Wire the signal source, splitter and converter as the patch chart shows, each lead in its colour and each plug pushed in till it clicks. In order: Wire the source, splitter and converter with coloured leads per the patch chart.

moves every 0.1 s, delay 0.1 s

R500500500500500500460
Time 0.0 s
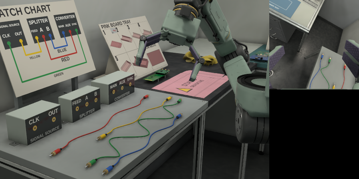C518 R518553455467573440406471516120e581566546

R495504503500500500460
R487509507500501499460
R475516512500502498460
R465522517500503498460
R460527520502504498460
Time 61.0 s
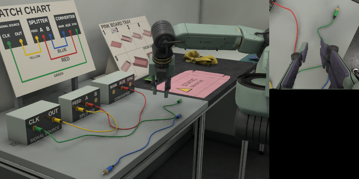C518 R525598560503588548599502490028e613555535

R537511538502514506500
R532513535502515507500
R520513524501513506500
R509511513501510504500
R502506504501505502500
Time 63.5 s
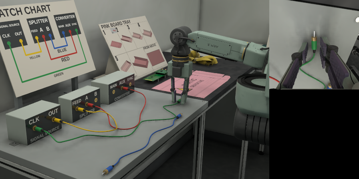C518 R543615587500600500591500459024e618570538

hold
hold
hold
hold
hold
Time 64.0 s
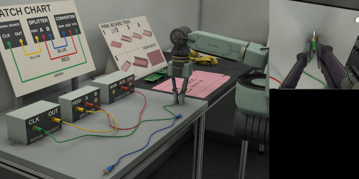C518 R543615586500600500591500459011e618570538

R500495500501499500500
R499488500501497501500
R498482501503493501500
R497480501507489502500
R496481501510486502500
R495483502512486503500
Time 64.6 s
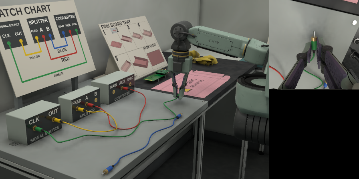C518 R542609587499600505594503467011e618567537

R493486503513486504500
R492488503513487504500
R492490503513487505500
R491492503513487505500
R490493504513487505500
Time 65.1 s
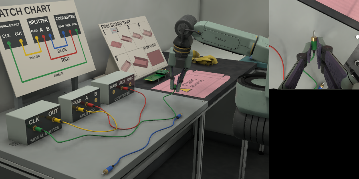C518 R539602588489596526599513493011e624566533

R489494505512486505500
R487495507510485505500
R485496508508484504500
R482498509506482502500
R481501510504482501500
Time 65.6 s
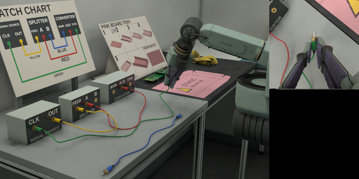C518 R533599591473588538595520522011e628571532

R479503512503482500500
R478505512504481499500
R478507512504481499500
R478509512505482499500
R478511513505482498500
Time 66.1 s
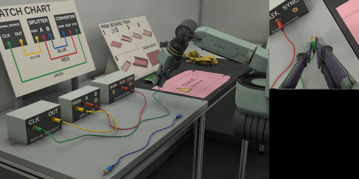C518 R522601597461586533583517553011e622576537

R478513513506482497500
R478515513507482497500
R479515512508483497500
R481514510507485497500
R486512508506488497500
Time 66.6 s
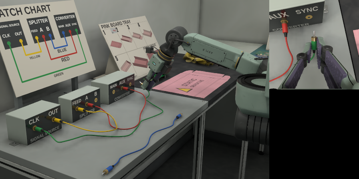C518 R511607603456585528562506578011e613581541

R491508505504493498500
hold
R499500501
hold
hold
